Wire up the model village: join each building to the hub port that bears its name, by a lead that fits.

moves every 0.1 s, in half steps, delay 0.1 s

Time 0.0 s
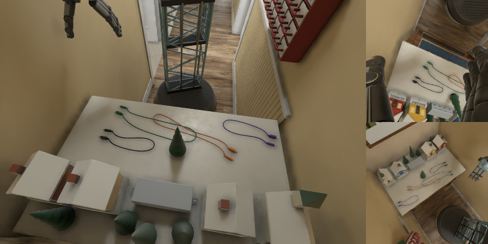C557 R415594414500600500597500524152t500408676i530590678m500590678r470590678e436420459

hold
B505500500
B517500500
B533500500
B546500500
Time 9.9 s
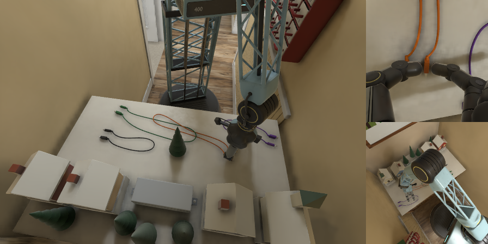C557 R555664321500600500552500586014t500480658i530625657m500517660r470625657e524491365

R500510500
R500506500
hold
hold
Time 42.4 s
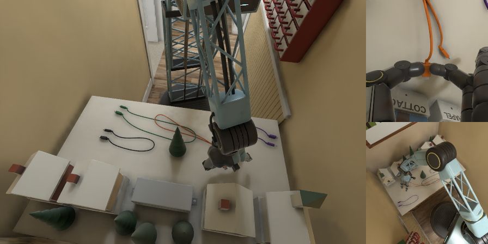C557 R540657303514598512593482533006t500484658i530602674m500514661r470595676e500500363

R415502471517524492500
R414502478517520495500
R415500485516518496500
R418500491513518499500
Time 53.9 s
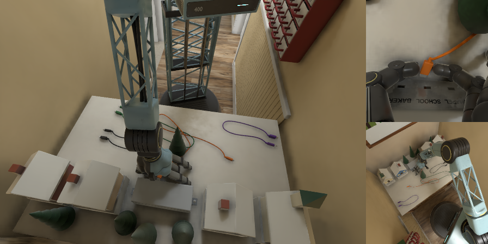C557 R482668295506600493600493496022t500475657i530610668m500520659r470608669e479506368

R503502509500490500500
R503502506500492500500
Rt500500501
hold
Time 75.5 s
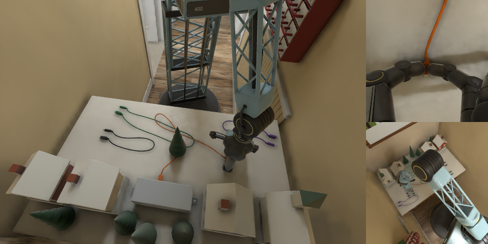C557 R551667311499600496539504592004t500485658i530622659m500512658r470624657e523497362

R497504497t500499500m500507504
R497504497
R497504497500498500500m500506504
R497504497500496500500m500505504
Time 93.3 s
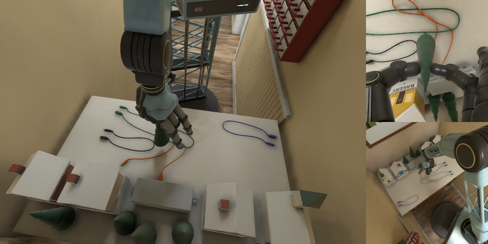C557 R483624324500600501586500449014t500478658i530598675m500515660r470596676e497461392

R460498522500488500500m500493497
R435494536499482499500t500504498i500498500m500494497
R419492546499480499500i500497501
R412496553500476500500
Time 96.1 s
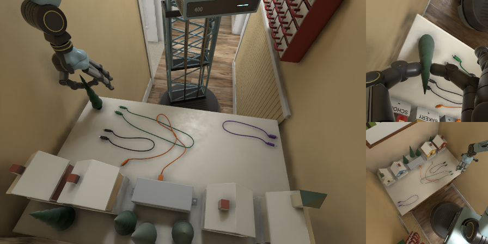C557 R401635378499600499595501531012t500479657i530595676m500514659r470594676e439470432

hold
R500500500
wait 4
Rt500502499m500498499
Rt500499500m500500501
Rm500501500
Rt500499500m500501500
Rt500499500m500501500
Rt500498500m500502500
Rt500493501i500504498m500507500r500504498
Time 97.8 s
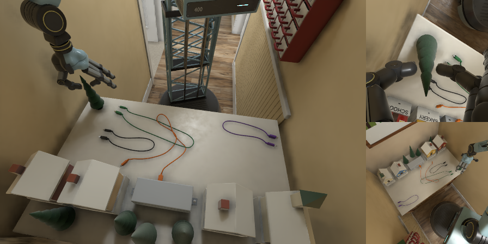C557 R401635378499600500595501531035t500469658i530610669m500528660r470611668e439470432

Rt500498500i500512490r500510492
Ri500509493r500507494
hold
R501494501
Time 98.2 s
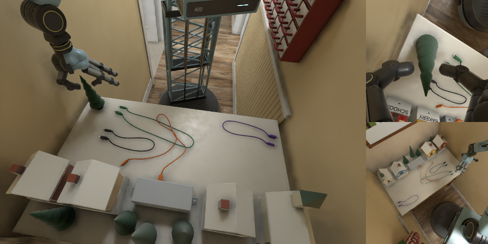C557 R401635378499600500595501531043t500466658i530623659m500532660r470622659e439470432

R503486503r500501499
R503466503
R504440501
R501420501
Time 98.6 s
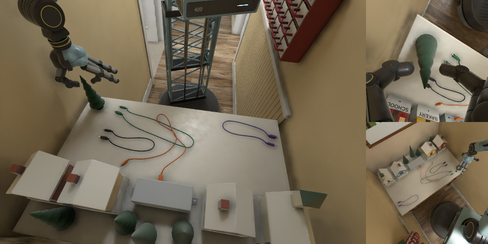C557 R401630378499600499595501531043t500466658i530624657m500532660r470624657e441468433

R500416503
R500436503
R501470501
hold
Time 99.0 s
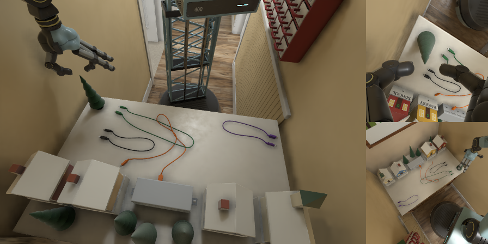C557 R401615379499600499595501531043t500466658i530624657m500532660r470624657e447459440

hold
R500502497t500502500
R512504483500504497500t500505500m500496500
R524510462500510497500t500506500m500493500
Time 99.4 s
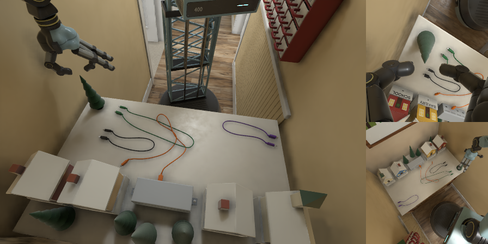C557 R402616378499600499595501531042t500466658i530624657m500532660r470624657e447459440

R540516433501518496500t500505500m500495500
R552520410501522496500t500504500m500495500
R561526399501526496500m500495500
R563532399501526496500t500503499
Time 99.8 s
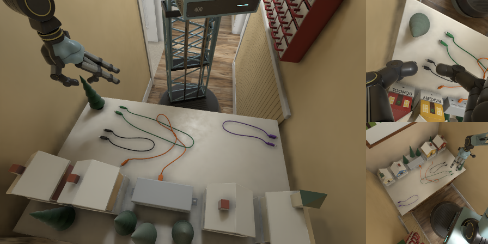C557 R411619363503600500598497518030t500472658i530624657m500525660r470624657e448462431

R563536399500524494500t500503499
R563542405500520494500t500499500
R560548407500520494500t500501499i500498501m500496499r500497503
R559554406499518496500t500502500i500500499m500500501r500501500
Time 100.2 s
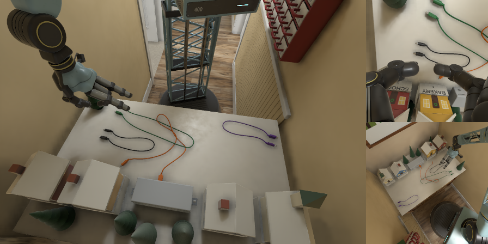C557 R424627343507600501600493501025t500474658i530624658m500521660r470624657e451470414

R558562410497518494500t500502500i500500499m500498500r500500501
R556568414497518494500t500502500i500502498m500502500r500501499
R553572420497518494500m500501500
R553576420497516497500i500501500r500502498
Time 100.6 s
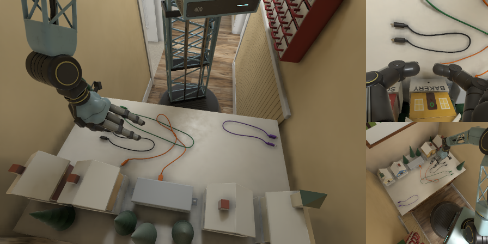C557 R436640324511599499599489487022t500476658i530624657m500521660r470623659e453483399

R550578428496514496500
R546576438497512494500
R533560454497508497500
R522542468497504497500
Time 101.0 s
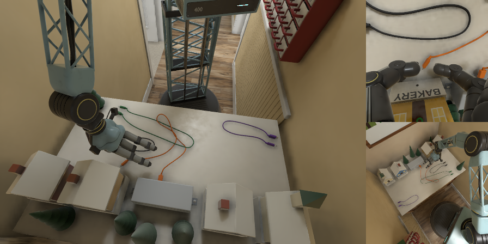C557 R446656310515599498596485477022t500476658i530625657m500521660r470623659e455498386

R510518485
R503506497
hold
hold
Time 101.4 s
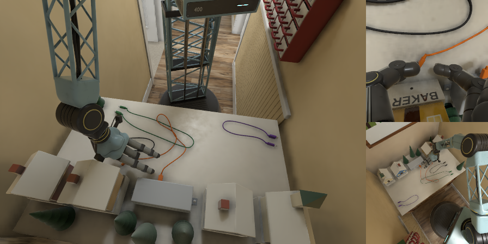C557 R448660307515599496596484476022t500476658i530625657m500521660r470623659e455504383

R496510496500496503500t500501500m500499500r500502498
R492520491501492504500t500503499i500498502m500496498r500499500
R494528491t500501500i500500499m500499500r500502498
R497528497r500505496
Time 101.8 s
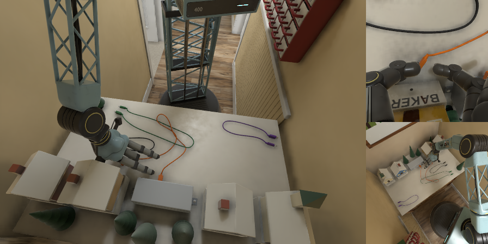C557 R447663306514599497597486480019t500477657i530624658m500519659r470620661e456506381

R499522501499500501500i500502498m500502501r500503497
R500516500i500503497r500503497
R500510500i500503497
R500506500i500505496
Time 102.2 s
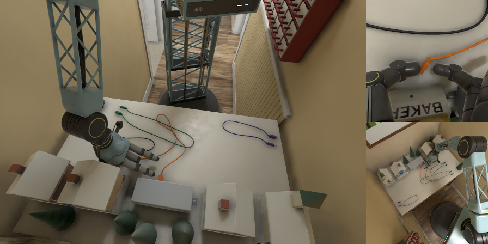C557 R447667306513599497597486480020t500477658i530621660m500520660r470623658e456509380

Ri500503497
hold
Ri500505496
Ri500503497
hold
R497500500i500505496
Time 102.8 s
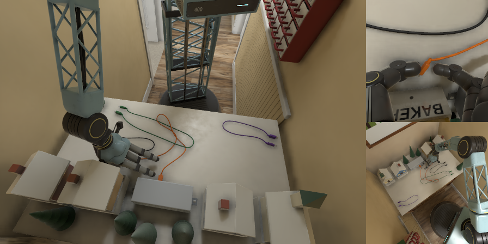C557 R447668306513599497597486480020t500477658i530621660m500521660r470624657e456510380

R496500499i500503497
hold
Ri500505496
Ri500503497
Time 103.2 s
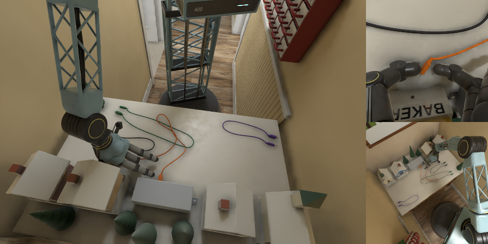C557 R446668306513599497597486480020t500477658i530620661m500521660r470624657e455510380

hold
Rt500501500i500504497m500499500
R501500501500498500500t500505500m500495500
hold
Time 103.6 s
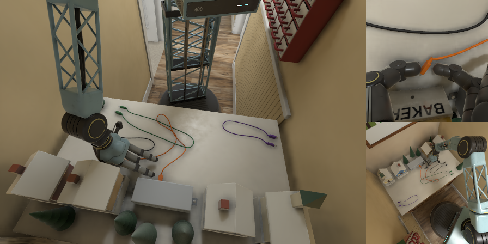C557 R446668306513599497597486480020t500477658i530620661m500521660r470624657e455510380

Rm500495500
Rt500503500m500495500
R500500500t500503500m500495500
Rt500503500m500495500
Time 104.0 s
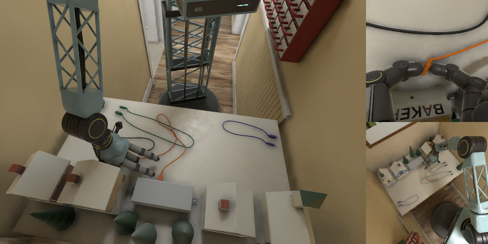C557 R446668306513599497597486481011t500482658i530624657m500515660r470624657e455510380

R500496500t500500499m500498499
R501492499t500503498i500496504m500494496r500496504
R501486499t500506496i500493506m500490493r500493506
R503482500t500507496i500493506m500489493r500493506
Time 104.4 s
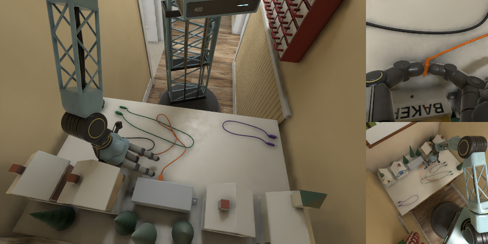C557 R446667306513599497597486481006t500483658i530624657m500512660r470624658e455510380

R501474501t500508496i500492506m500489494r500492506
R501472501t500507497i500492506m500489495r500492506
R500478500i500492506r500492506
Ri500492505r500492505
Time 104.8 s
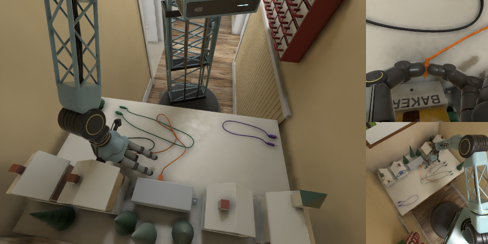C557 R447662306513599497597487481003t500485657i530614665m500511659r470614666e456506381

Ri500492505r500492505
Ri500493504
R501496501i500493504r500494503
R503476506
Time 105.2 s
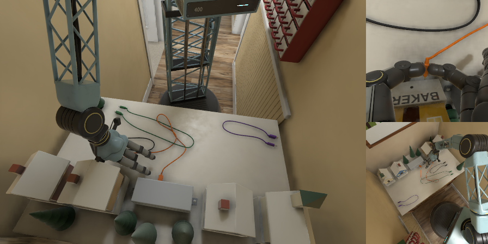C557 R447661306513599497597486481003t500485657i530605672m500510659r470605672e456505381

R503448511500502500500i500496502r500496502e514454514
R498420518i500497501r500495502
R497404523500504503500
R495396524501506501500i500497501r500496502
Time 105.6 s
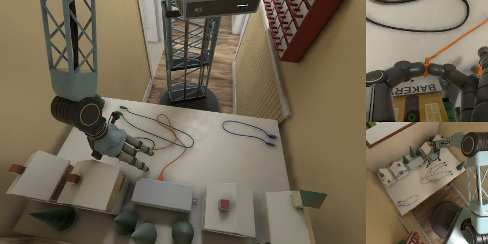C557 R447652308513599497597487480003t500485657i530599675m500510659r470599674e458497385

R497394523501506501500i500496501
R493394521503506500500
R488396520503508500500
R481396515503510500500
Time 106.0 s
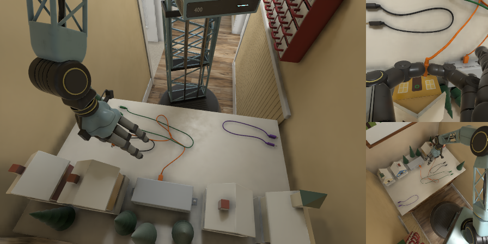C557 R446630313511599496596488476003t500485657i530594676m500510659r470595676e462480394

R476398515501510501500
R469400517501510501500
R460410522503512500500
R435444528503514500500
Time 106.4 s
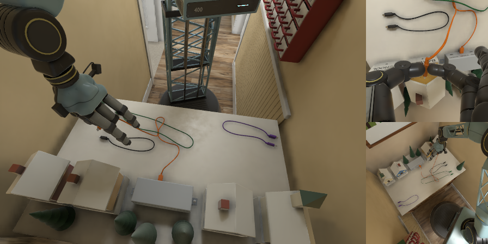C557 R441609316510599496594489469003t500485657i530594676m500510659r470595676e466467403

R411484532501516499500
R402522531501516499500
R404542527500514500500
R413558526500512500500
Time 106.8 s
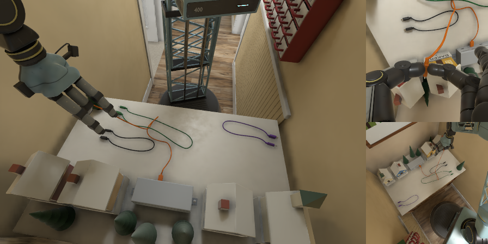C557 R425603322510599496590489459003t500485657i530594676m500510659r470595676e461466408

R418568525500510500500
R429582522500510503500
R445590518500508503500
R459596512499508501500
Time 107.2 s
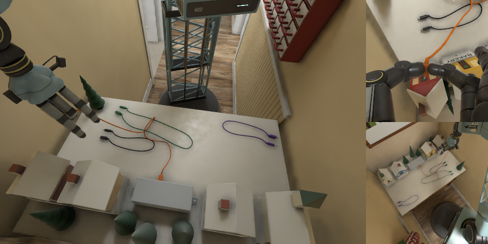C557 R407617327510599495587489451003t500485657i530594676m500510659r470595676e451477407

R466600511499506501500
R470602507499504501500
R477602505499504501500
R484602504
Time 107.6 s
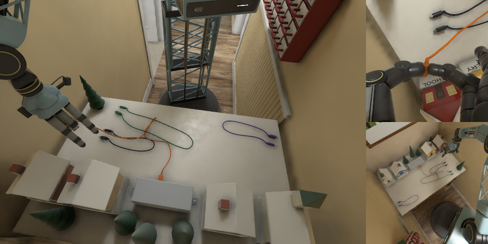C557 R400638329509599495584489448003t500485657i530594676m500510659r470595676e442491403

R493600504
R497580500
R500554500
R500524500
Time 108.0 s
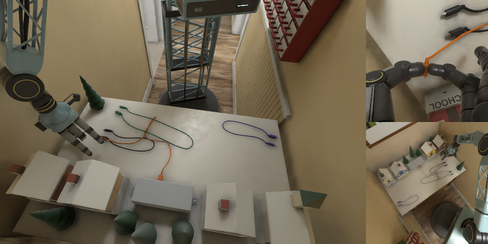C557 R397658330509599495584489447003t500485657i530594676m500510659r470595676e437505399

R500508500
hold
hold
R493510496501502501500
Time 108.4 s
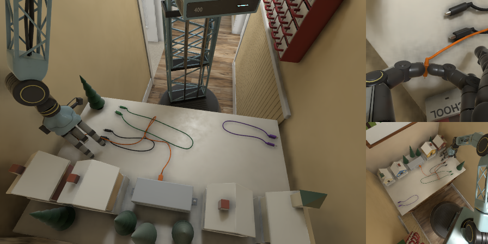C557 R397661330509599494584489447003t500485657i530594676m500510659r470595676e437508398

R485520493503504503500
R483528491503506503500
R486526491
R493520496
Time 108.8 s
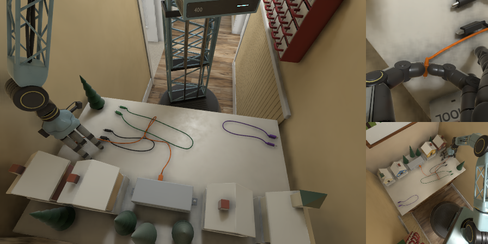C557 R394666328507600496582491444003t500485657i530594676m500510659r470595676e437512396

R497514500499502501500t500505497m500492496
Rt500502499m500497499
Rt500499500m500500501
Rm500501500
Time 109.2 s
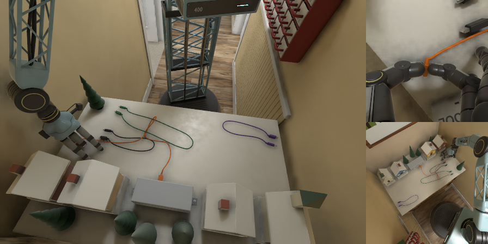C557 R393668328508600494582490443004t500484657i530595675m500511660r470597675e435514396

Rt500499500
Rt500499500m500501499
Rt500497500i500503499m500503499r500502499
Rt500495500m500505499
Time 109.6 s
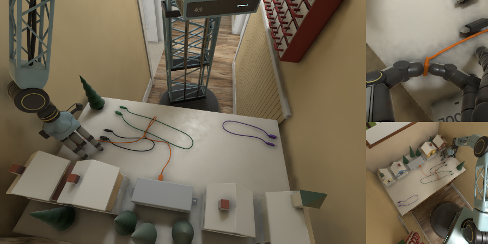C557 R393668328508600494582490443007t500483657i530595675m500513660r470597675e435515396

Rt500496500i500503499m500504500r500502499
Rt500499500m500502500r500502499
R501500499503500503500
R501492499504502504500t500501500
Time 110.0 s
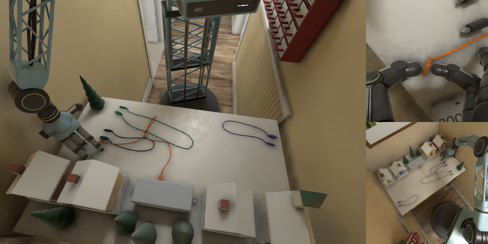C557 R393668328507600494582491443014t500479657i530599674m500517659r470600674e435515396

R503482497506504509500
R504470499507504510500i500499500r500499500
R503466500506504509500i500512493r500511493
R500478503i500519489m500501501r500516490
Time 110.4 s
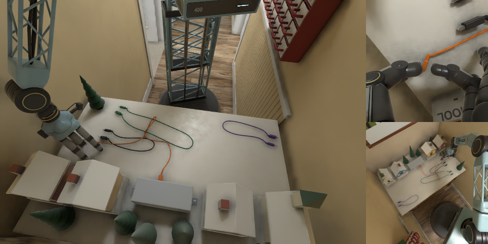C557 R394664328503600498581497441014t500480657i530599674m500517659r470600674e440511393

R499492501503502503500i500519488r500516490
Ri500513490r500512491
Ri500508493r500509493
R500500503500502500500t500502500i500506495m500499500r500507494
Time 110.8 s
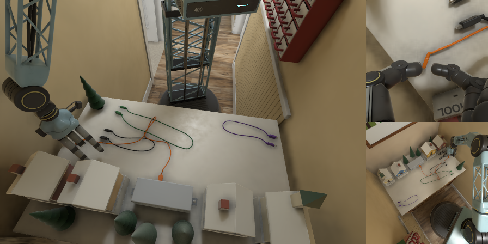C557 R393662328501600499580499440014t500480657i530619662m500517660r470617663e442509392

R500504506501512501500t500505500m500495500r500505496
R500508508503522503500
R503512506501520501500m500495500
R501514504t500503501m500495500
